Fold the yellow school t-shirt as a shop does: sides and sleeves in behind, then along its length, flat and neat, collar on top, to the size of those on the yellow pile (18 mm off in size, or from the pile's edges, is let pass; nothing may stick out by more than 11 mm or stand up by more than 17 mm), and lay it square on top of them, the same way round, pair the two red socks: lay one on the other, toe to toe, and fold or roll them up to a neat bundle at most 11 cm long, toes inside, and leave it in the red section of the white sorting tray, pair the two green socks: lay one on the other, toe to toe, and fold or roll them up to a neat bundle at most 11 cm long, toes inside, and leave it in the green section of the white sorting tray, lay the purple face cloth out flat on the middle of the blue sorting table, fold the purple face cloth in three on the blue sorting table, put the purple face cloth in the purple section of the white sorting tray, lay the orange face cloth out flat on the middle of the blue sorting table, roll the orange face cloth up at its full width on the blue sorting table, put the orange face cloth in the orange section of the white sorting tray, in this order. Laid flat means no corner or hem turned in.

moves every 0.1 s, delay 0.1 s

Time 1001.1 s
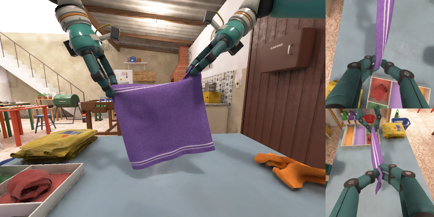C508 R522487334430571505500493600000t500493644i512508645m488507645e605473276 L466497328533593515514511402000t500508646i512493648m488493648e395454267 E497509

R501511510501499501500 L499487513497504507500
R502509508 L499489512498503507500
R502507506501500501500 L500491510499503505500
R501505505 L500494507500502504500
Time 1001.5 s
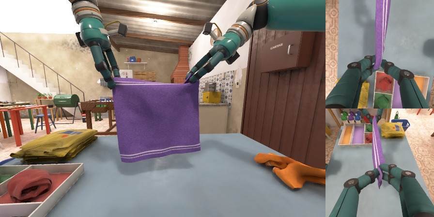C508 R522491338429570506499491600000t500493644i512508645m488507645e604476277 L465492333524596510507508401000t500508646i512493648m488493648e403451272 E497509

L500497504
hold
R500500500 L499500500500500500500
hold
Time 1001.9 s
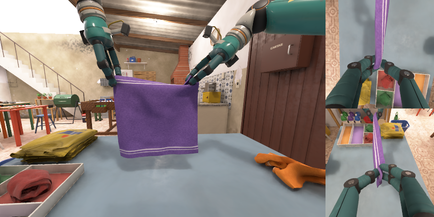C508 R523492338429570506500491600000t500493644i512508645m488507645e604476277 L465492334523597510507509401000t500508646i512493648m488493648e405450272 E497509

R500500500500499500500
hold
hold
hold
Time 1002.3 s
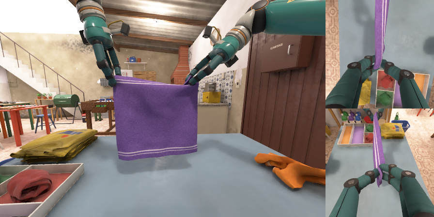C508 R522492338428570505499491600000t500493644i512508645m488507645e604476277 L465492334523597510507509401000t500508646i512493648m488493648e405450272 E497509

hold
hold
hold
hold
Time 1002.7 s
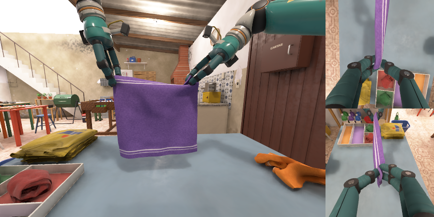C508 R522492338428570505499491600000t500493644i512508645m488507645e604476277 L465492334523597510507509401000t500508646i512493648m488493648e405450272 E497509

hold
hold
hold
hold
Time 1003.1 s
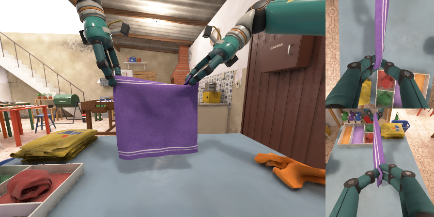C508 R522492338428570505499491600000t500493644i512508645m488507645e604476277 L465492334523597510507509401000t500508646i512493648m488493648e405450272 E497509

hold
hold
hold
hold
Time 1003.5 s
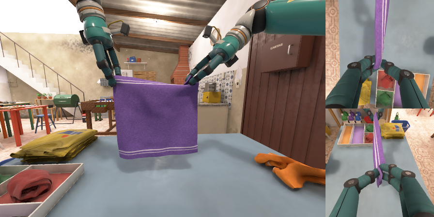C508 R522492338428570505499491600000t500493644i512508645m488507645e604476277 L465492334523597510507509401000t500508646i512493648m488493648e405450272 E497509

hold
hold
hold
E501505
E504524
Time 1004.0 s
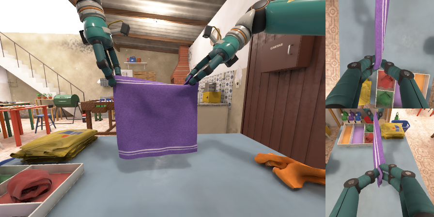C509 R523492338428570505499491600000t500493644i512508645m488507645e604476277 L465491334523597510507509401000t500508646i512493648m488493648e405450272 E497509

E509548
E512562
E510554
hold
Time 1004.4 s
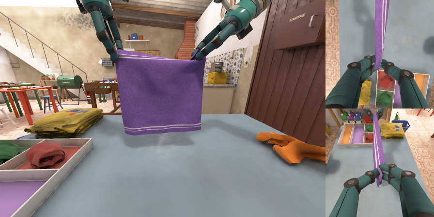C521 R527487337429570508503491600000t500493644i512508645m488507645e606471273 L469486336523597509503509400000t500508646i512493648m488493648e407445276 E499521

hold
hold
hold
hold
hold
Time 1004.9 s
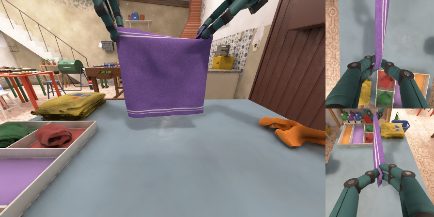C524 R528485337429570509504491600000t500493644i512508645m488507645e606470272 L470485336523597509502509400000t500508646i512493648m488493648e407444277 E500524

hold
R501500495 L500501496
R501500489 L499501491
R501501483500501500500 L499501485
R501502479 L499502480
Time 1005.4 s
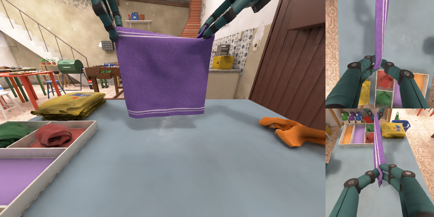C524 R528485334429570509504491600000t500493644i512508645m488507645e608470271 L470485334523597509502509400000t500508646i512493648m488493648e406444276 E500524

R501504477 L498503477e485496490
R500503477 L499503477
R499503478499501500500 L499502477
R499502478 L499504477
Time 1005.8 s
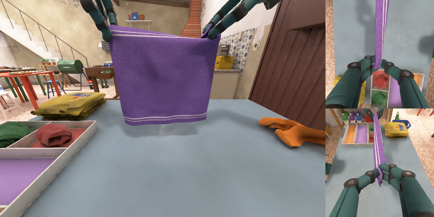C524 R528487325429570510505491599000t500493644i512508645m488507645e614471265 L470487324523597509502509400000t500508646i512493648m488493648e400442273 E500524

R500503477 L499503478500499499500
R500504477 L499502478
R499505477499500500500 L499503477
R498504477499501500500e511495487 L500505476
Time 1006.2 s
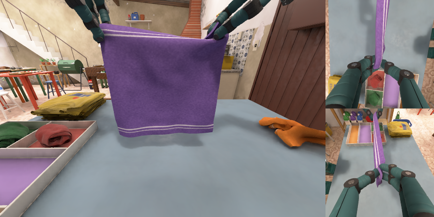C524 R527489314429570510506492599000t500493644i512508645m488507645e620471259 L469488313524597510503510401000t500508646i512493648m488493648e393442268 E500524

R499504477 L500506476
R500503477500501500500 L499505476
R499504477 L498505476500499500500
R499504477 L498504477e491496489
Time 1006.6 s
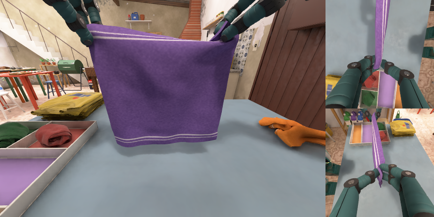C524 R527490304429570511508492599000t500493644i512508645m488507645e625469253 L469491303524597510503510401000t500508646i512493648m488493648e389442264 E500524

R499505475499500500500 L497504476e491495489
R499505473 L498504474
R498506473499501500500 L497506474
R497504478 L497504479
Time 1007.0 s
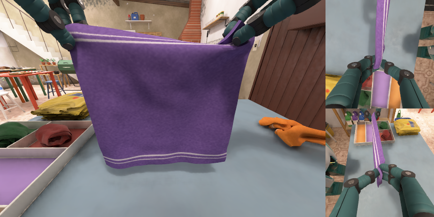C524 R526492293429570511509493599000t500493644i512508645m488507645e629467247 L468492292524597511504510401000t500508646i512493648m488493648e384441259 E500524

R498510489 L498510490
R500516501499501500500 L499516502499499500500
R501516512 L500516513
R501514519 L500512520
